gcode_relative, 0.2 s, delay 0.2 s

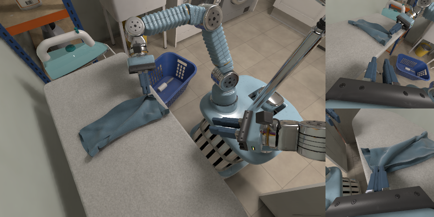R 530 -207 912, 29 79 -54, 96 -27 12, 3. L 439 52 963, 47 -75 -48, -85 -53 0, 20. Camera 679 154 1424, -26 -44 -86, -84 54 -2

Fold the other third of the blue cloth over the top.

T1 G91 G1 X0.1 Y-0.7 Z0.1 A0.0 B0.0 C0.0 S5.3
